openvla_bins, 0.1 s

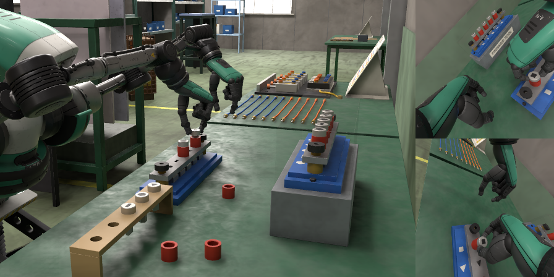R -32 -25 1272, -1 97 26, 85 -13 51, 10, tips 15 29 124, 15 64 125, 7 45 63, -10 43 56, -22 42 51. L 47 -84 1370, -1 97 25, -79 -16 60, 22, tips 15 -21 124, 15 -73 125, 7 -43 74, -10 -40 66, -21 -39 60. Base. Camera 410, 0 -97 -26

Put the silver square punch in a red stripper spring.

128 129 128 128 128 128 0 128 128 128 128 128 128 128 128 128 128 128 128 128 128 128 128 128 128 128 128 128 59 128 128 128 128 128 128 128 128 128 128 128 128 128 128 128 128 128 128
